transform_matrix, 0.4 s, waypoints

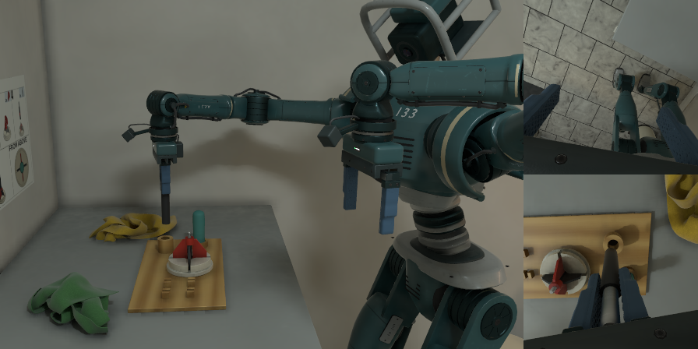R 563 -298 1031, 1 0 -100, -1 -100 0, 20. L 315 272 1128, 0 0 -100, 0 -100 0, 110. Base. Camera 723 994 1401, -29 -92 -25, -95 30 1
right matrix: 1.000 -0.013 0.006 0.563 -0.013 -1.000 0.000 -0.298 0.006 0.000 -1.000 1.031; gripper: 0.020
left matrix: 1.000 0.001 0.000 0.315 0.001 -1.000 0.000 0.272 0.000 0.000 -1.000 1.128; gripper: 0.110
base: 0.000 0.000 0.000

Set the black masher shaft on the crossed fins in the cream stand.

right matrix: 0.937 0.350 0.000 0.539 0.350 -0.937 -0.003 -0.223 -0.001 0.002 -1.000 1.062; gripper: 0.010
